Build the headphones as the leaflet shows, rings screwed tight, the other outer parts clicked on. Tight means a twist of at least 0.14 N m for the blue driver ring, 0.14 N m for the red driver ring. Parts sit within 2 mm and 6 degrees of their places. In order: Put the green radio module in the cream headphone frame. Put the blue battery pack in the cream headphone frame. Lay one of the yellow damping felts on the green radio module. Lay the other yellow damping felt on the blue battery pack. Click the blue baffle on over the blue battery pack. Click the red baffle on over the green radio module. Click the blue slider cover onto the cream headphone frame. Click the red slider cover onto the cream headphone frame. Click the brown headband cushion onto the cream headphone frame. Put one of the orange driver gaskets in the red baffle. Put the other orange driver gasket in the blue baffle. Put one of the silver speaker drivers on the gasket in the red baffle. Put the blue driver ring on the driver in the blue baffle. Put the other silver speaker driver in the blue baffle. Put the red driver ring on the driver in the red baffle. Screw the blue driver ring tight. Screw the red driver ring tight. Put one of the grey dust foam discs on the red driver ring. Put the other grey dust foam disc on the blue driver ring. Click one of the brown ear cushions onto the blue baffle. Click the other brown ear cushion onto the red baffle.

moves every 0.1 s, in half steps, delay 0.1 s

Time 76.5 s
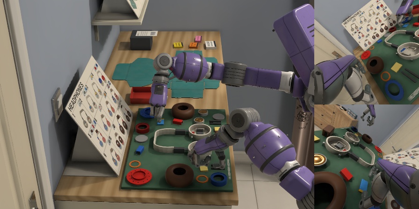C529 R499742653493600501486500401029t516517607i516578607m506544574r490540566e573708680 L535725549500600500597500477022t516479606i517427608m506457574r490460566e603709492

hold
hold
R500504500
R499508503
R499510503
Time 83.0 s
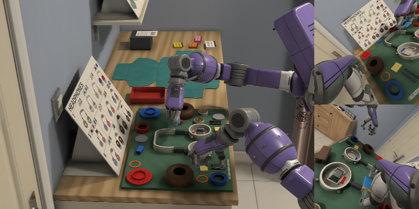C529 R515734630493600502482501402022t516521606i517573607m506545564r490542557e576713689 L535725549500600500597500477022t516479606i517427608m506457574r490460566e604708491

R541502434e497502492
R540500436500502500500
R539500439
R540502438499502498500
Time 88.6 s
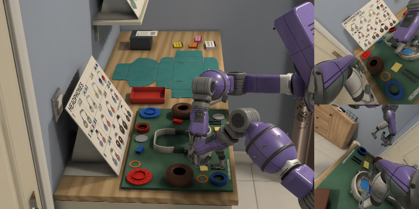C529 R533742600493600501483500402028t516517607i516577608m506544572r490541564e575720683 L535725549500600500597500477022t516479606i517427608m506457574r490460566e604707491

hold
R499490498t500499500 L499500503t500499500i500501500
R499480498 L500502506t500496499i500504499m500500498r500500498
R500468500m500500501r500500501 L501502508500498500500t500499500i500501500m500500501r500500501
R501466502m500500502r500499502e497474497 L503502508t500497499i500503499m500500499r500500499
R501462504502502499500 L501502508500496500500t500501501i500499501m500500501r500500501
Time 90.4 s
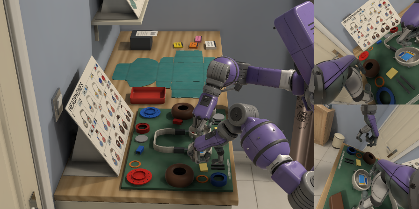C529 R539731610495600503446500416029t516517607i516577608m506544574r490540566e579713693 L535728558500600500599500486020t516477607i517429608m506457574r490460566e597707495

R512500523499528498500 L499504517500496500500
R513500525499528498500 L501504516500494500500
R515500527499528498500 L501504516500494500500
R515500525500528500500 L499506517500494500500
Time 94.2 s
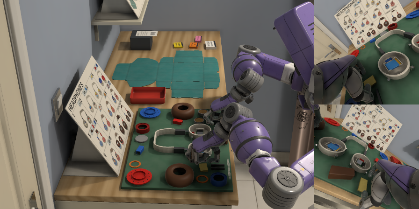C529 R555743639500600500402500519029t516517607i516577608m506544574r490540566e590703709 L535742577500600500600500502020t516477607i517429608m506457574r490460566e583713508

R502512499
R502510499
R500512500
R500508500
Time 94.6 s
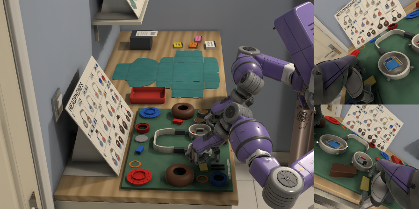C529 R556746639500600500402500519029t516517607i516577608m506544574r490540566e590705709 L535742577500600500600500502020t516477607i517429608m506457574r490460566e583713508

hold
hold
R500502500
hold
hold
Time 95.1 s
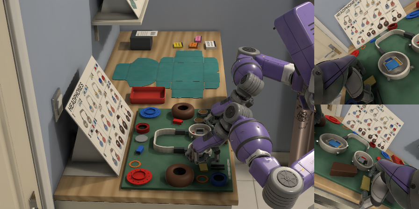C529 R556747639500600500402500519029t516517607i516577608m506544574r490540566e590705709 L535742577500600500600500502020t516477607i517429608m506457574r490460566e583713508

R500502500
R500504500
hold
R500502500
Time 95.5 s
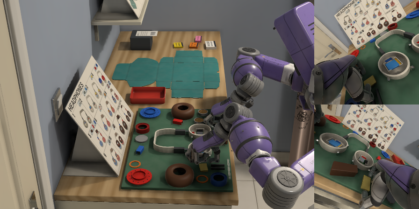C529 R556747639500600500402500519029t516517607i516577607m506544574r490540566e590706709 L535742577500600500600500502020t516477607i517429608m506457574r490460566e583713508

R500504500i499500500
Rt499500500
hold
Ri500501500
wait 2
Rt500504500i500496501
R500502500t501505500
hold
Rt501503500i501495500
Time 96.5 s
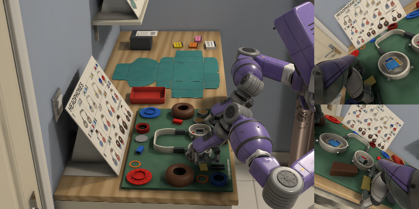C529 R555747639500600500402500519024t516520607i516575608m506544574r490540566e590706709 L535742577500600500600500502020t516477607i517429608m506457574r490460566e583713508

Rt500502500i501495500
Rt499498499i500498499
Rt499501499i500497499m500500498r500501498
Rt500502499m500500497r500500497
Rm500500497
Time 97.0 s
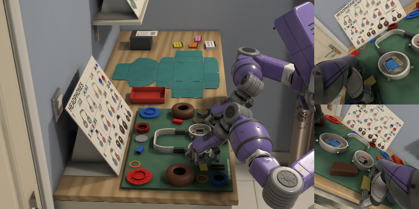C529 R556748639500600500402500519023t516520606i516573607m506544574r490540566e590706709 L535742577500600500600500502020t516477607i517429608m506457574r490460566e583713508

Rt501504499i501496499m500500497r500500497
Rm500500497r500500497
R500498500m500500497
R500494500t500503500m500500497r500500497
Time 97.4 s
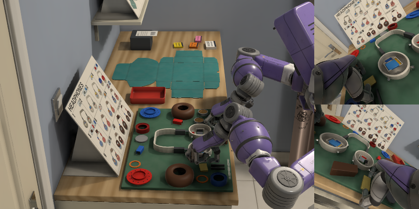C529 R556748639500600500402500519022t517521606i517573607m506544569r490540561e590706709 L535742577500600500600500502020t516477607i517429608m506457574r490460566e583713508

R500488500m500500497
R502482499m500500497r500501498
R502482499
R500490500
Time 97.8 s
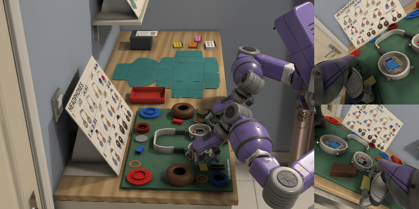C529 R556745639500600500402500519022t517521606i517573607m506544566r490541559e590705709 L535742577500600500600500502020t516477607i517429608m506457574r490460566e583713508

Rm500501499r500501499
hold
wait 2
R500488500500498500500
R500478500500496500500
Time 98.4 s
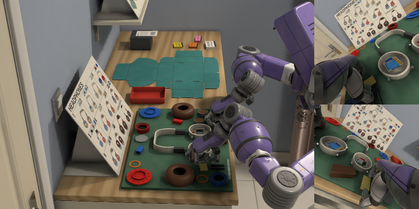C529 R556744639500600500402500519022t517521606i517573607m506545564r490542558e590704709 L535742577500600500600500502020t516477607i517429608m506457574r490460566e583713508

R500470500500494500500
R497470499500492500500
R496474499500488500500
R493478498500484500500
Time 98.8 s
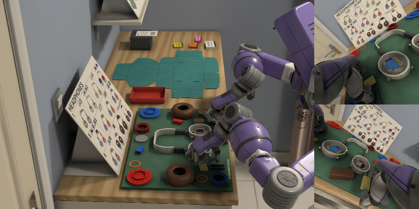C529 R556739639500600500401500515022t517521606i517573607m506545564r490542558e590702709 L535742577500600500600500502020t516477607i517429608m506457574r490460566e583713508

R491488499500482500500
R488498496500478500500t501504499i500496500
R488502496500476500500
R488500496498476501500
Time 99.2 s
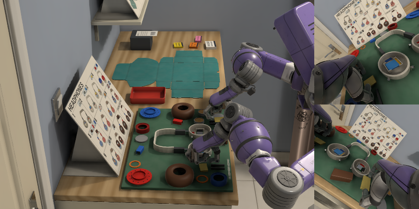C529 R554736638500600500400500502022t517521606i517573607m506545564r490542558e592701711 L535742577500600500600500502020t516477607i517429608m506457574r490460566e583713508

R488500496498474501500
R488500496500472500500e513502513
R485500494500470500500
R485500494500472500500
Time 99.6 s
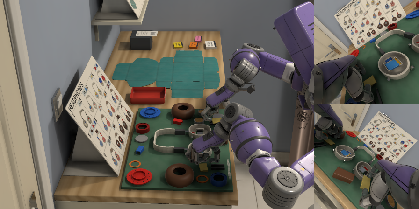C529 R551736637500600500401500483022t517521606i517573608m506545564r490542558e594703714 L535742577500600500600500502020t516477607i517429608m506457574r490460566e583713508

R485502494500470500500
R485500492500468500500
R485500492498468501500
R485500492498470501500
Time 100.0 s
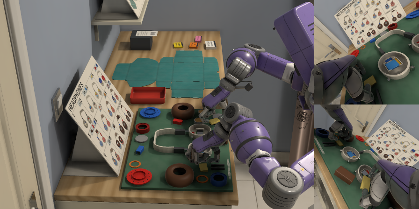C529 R548736636500600501408500462022t517521606i517573608m506545564r490542558e596704715 L535742577500600500600500502020t516477607i517429608m506457574r490460566e583713508

R485500494500468500500
R483500493500468500500
R484502495500468500500
R484502495500468500500
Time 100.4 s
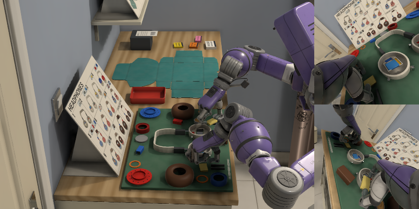C529 R545736634500600500419500442022t517521606i517572608m506545564r490542558e596706715 L535742577500600500600500502020t516477607i517429608m506457574r490460566e583713508

R484500495498468501500e494502494
R483500493498470501500
R483500493500470500500
R483500493500472500500
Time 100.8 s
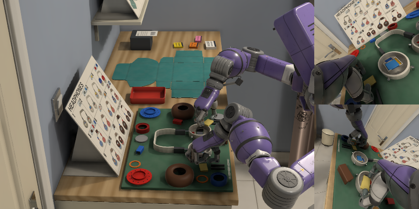C529 R542736633500600500434500425022t517521606i517572608m506545564r490542558e594707714 L535742577500600500600500502020t516477607i517429608m506457574r490460566e583713508

R484500495500472500500
R485500494500472500500
R485500494500472500500
R487500494500474500500
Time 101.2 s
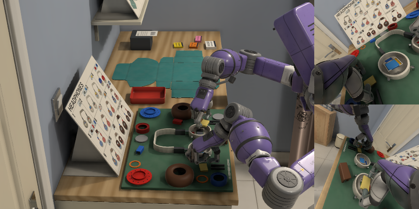C529 R538736632500600500451500413022t517521606i517572608m506545564r490542558e591709711 L535742577500600500600500502020t516477607i517429608m506457574r490460566e583713508

R488500496500476500500
R490500495500478500500
R491500497500480500500
R491502497500482500500
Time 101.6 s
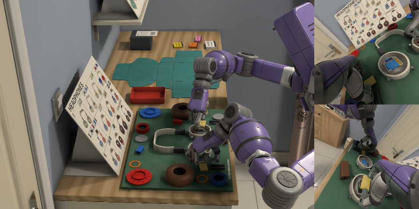C529 R536736631500600500467500405022t517521606i517572608m506545564r490542558e588710707 L535742577500600500600500502020t516477607i517429608m506457574r490460566e583713508

R492510496500484500500
R493520498500488500500e495504491
R496526499500494500500
R498528501
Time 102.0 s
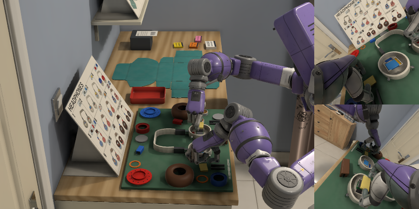C529 R534738630500600500479500402022t517521606i517572608m506545564r490542558e586711704 L535742577500600500600500502020t516477607i517429608m506457574r490460566e583713508

R500520500
hold
hold
hold
hold
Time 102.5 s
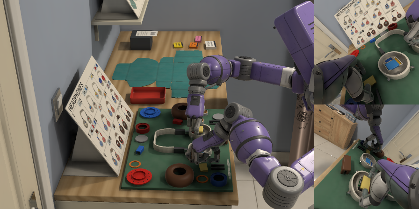C529 R534742630500600499479500402022t517521606i517572608m506545564r490542558e586713705 L535742577500600500600500502020t516477607i517429608m506457574r490460566e583713508

R500502500500496500500
R500504500500494500500
hold
hold
hold
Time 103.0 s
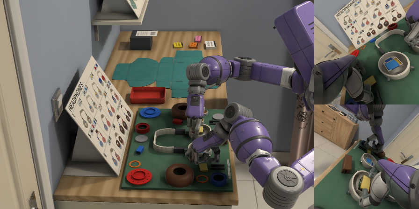C529 R534742630500600500482500402022t518521606i517572608m506545564r490542558e586713704 L535742577500600500600500502020t516477607i517429608m506457574r490460566e583713508

hold
hold
R502498499
R503496501
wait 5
Rt499502499i500498499
Rt499500500i500499500
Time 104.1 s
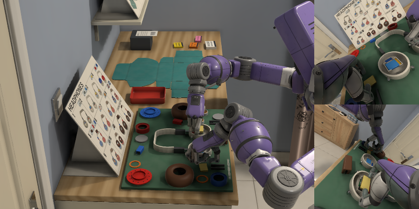C529 R534742630500600500482500402022t517521606i517572608m506545564r490542558e586713704 L535742577500600500600500502020t516477607i517429608m506457574r490460566e583713508

Rt500499500i500501500
Rt500498500i500502500
Rt500497500i500502500
Rt499497500i500503500
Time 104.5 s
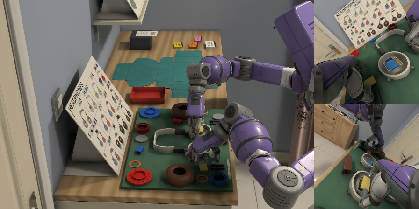C529 R534742630500600500482500402024t517520606i516574608m506545564r490542558e586713704 L535742577500600500600500502020t516477607i517429608m506457574r490460566e583713508

Rt500497500m500499502r500499502
Rt500498500m500499505r500499505
Rt500499500m500499507r500499506
Rt499500500m500500506r500499505
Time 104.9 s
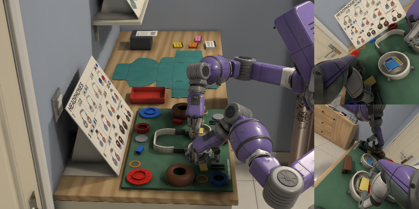C529 R534742630500600500482500402028t517517607i516577608m506544566r490541560e586713704 L535742577500600500600500502020t516477607i517429608m506457574r490460566e583713508

Rm500500505r500499504
hold
hold
Rm500500501
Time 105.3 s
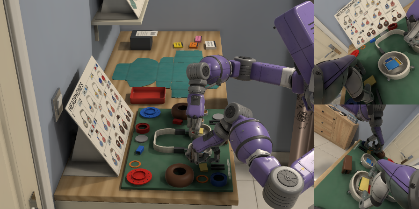C529 R534742630500600499482500402028t516517607i516577608m506544574r490540566e586713704 L535742577500600500600500502020t516477607i517429608m506457574r490460566e583713508

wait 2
R498494501500496500500
R496486499500494500500
R493478498500492500500
R494476500502492499500
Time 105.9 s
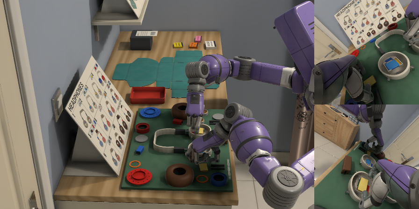C529 R533740630500600499485499401028t516517607i516577608m506544574r490540566e585713704 L535742577500600500600500502020t516477607i517429608m506457574r490460566e583713508

R492472501500490500500
R490472501500490500500
R492476501500492500500
R494480500500494500500
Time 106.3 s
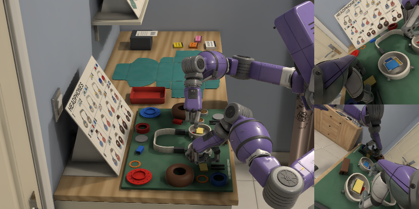C529 R532734630500600500491500400028t516517607i516577608m506544574r490540566e583710701 L535742577500600500600500502020t516477607i517429608m506457574r490460566e583713508

hold
hold
R500500500
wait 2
Rt501498504i499503505
Rt503491512i498512513
Rt500481516i498522515
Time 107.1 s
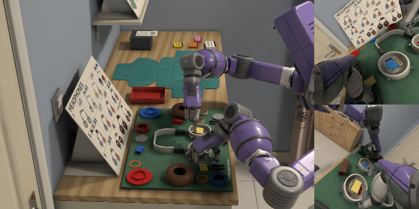C529 R531732631500600500493500400029t516517607i516578609m506544574r490540566e582709699 L535742577500600500600500502020t516477607i517429608m506457574r490460566e583713508

Rt497475512i500524509
Rt499481505i501515503
Rt499489500i501506500
Rt500496499
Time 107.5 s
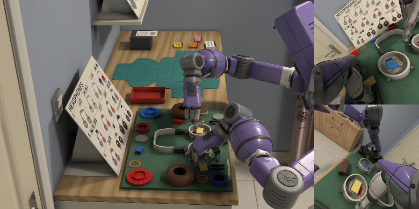C529 R531732630500600500493500400067t515492624i515605624m506544574r490540566e582709699 L535742577500600500600500502020t516477607i517429608m506457574r490460566e583713508

hold
Rt499501500i500499500
Rt500510501i500495501
Rt500511502i500495501
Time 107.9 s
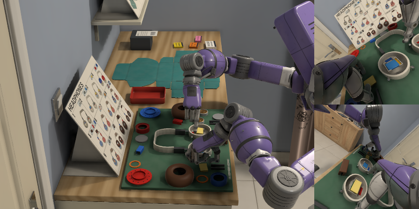C529 R531732631500600500493500400070t515488623i515603625m506544574r490540566e582709699 L535742577500600500600500502020t516477607i517429608m506457574r490460566e583713508

Rt500509501i500497500
Rt500507500i500501499
Ri500503498
Rt500505500i500504498
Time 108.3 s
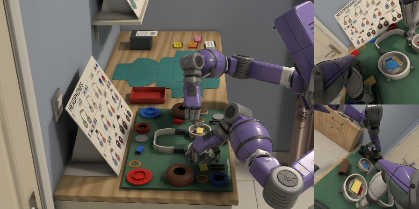C529 R531732631500600500493500400052t515501624i515593627m506544574r490540566e582709699 L535742577500600500600500502020t516477607i517429608m506457574r490460566e583713508

Rt500506500i500504498
Rt500506500i500507498
Rt500505500i500509498
Rt500505500
Rt500505500
